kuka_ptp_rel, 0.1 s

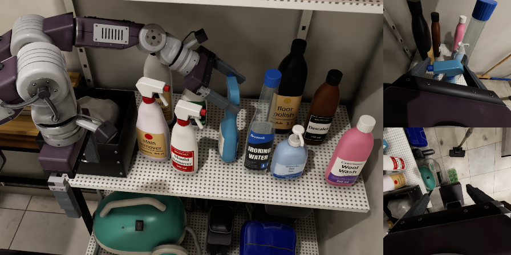R joints -23 42 29 0 109 23, 470 -11 316, 0 0 -100, 0 -100 0, 110. L joints 19 53 52 40 27 -56, 752 345 235, 82 -2 -57, -10 -99 -10, 93. Torso joints 609. Camera 710 -384 913, -7 66 -75, 99 10 0

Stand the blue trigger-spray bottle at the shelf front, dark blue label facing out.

R: PTP_REL {A1 0.00, A2 -0.04, A3 0.08, A4 0.00, A5 -0.04, A6 0.00}
L: PTP_REL {A1 0.00, A2 -0.07, A3 0.02, A4 -0.08, A5 0.04, A6 0.08}
L: GRIP(74.6)
